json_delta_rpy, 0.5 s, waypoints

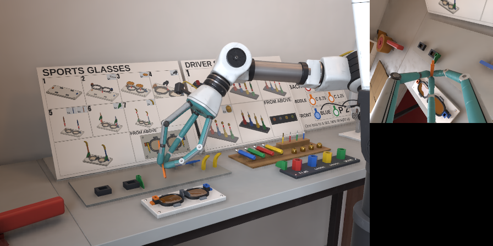R 442 164 68, 3 65 -76, -4 -76 -65, 5, tips 0 -8 199, 8 5 200, -8 5 198. Camera -278 584 369, 81 -54 -24, -55 -83 0

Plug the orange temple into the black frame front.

{"arm": {"position": {"x": -47.2, "y": 37.3, "z": 5.0}, "rotation": {"roll": -6.0, "pitch": -27.3, "yaw": 33.4}, "grip": 0.00, "thumb": {"thumb_x": 0.0, "thumb_y": 3.3, "thumb_z": -1.3}, "index": {"index_x": -3.9, "index_y": -6.9, "index_z": -3.0}, "middle": {"middle_x": -0.8, "middle_y": -0.1, "middle_z": -0.1}}}
